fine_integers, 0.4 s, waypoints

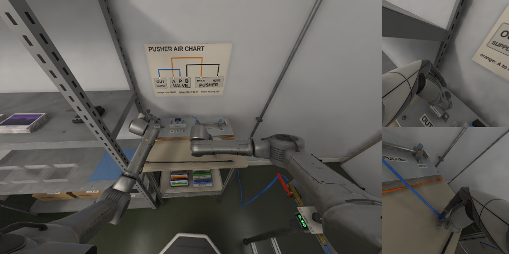R 590 -121 23, -9 -11 -99, 43 -90 6, 1, tips 16 37 135, 19 61 136, 7 49 67, -11 47 60. L 788 287 118, 69 -45 -56, -53 -85 2, 5, tips 17 -35 122, 19 -66 124, 7 -47 80, -11 -44 71. Base. Head 3 44. Camera 139 5 667, 71 4 -70, 5 -100 0
58992,-12135,2259,29816,6613,-1762,126,1635,3742,13452,1882,6082,13632,724,4893,6749,-1089,4681,6040,78790,28744,11758,24595,-6963,12909,505,1720,-3542,12201,1865,-6615,12357,696,-4720,8030,-1097,-4351,7136,0,0,0,536,7686

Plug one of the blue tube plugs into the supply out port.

58996,-12121,1830,29832,6597,-1734,265,1636,3646,13451,1848,6267,13655,725,4894,6739,-1088,4689,6042,78785,28753,11764,24594,-6963,12910,547,1736,-3541,12221,1875,-6550,12387,692,-4715,7981,-1097,-4436,7068,6,4,0,530,7679
